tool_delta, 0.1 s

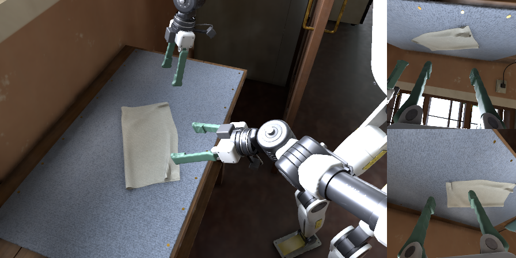R -72 637 837, -25 96 -10, 37 0 -93, 90. L -16 635 536, -79 47 39, -44 0 -90, 104. Camera 780, 0 74 68, 100 0 0

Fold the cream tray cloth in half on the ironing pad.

R512504480501501500534 L491490481500500500520
